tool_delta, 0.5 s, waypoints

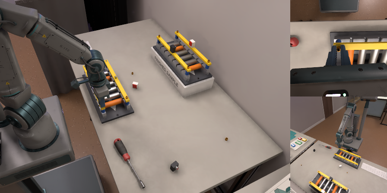R -183 742 675, 0 100 0, -48 0 88, 9. Base. Camera 843, 0 72 69, 100 -1 0

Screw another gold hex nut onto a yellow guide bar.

R500501498500500521491 B500500500
